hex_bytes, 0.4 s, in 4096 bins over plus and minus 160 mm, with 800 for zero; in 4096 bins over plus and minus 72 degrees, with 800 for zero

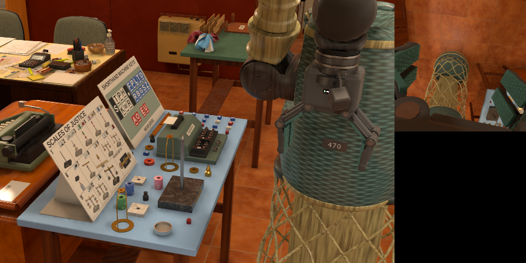R 211 387 748, 0 100 0, -91 0 41, 112. Base. Camera 997, 1 42 91, 100 -3 0

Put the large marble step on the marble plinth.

7FF80D8048008008000007FD800757
